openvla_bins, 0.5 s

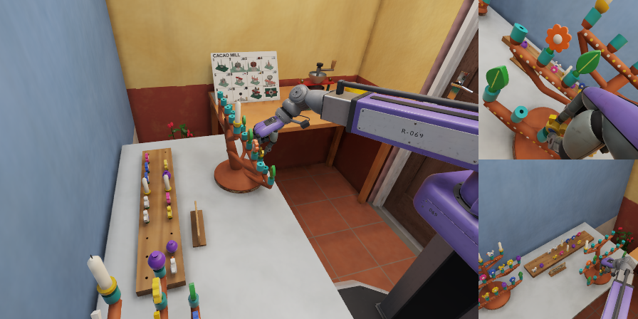R 80 -26 914, -11 81 58, -96 6 -26, 0, tips 16 37 121, 16 65 123, 7 32 70, -8 28 65, -18 31 56. Base. Camera 1468, 4 -80 -60

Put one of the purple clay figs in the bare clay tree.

128 117 119 128 128 128 55 127 113 129 127 140 128 128 130 135 128 129 133 128 128 136 128 128 128
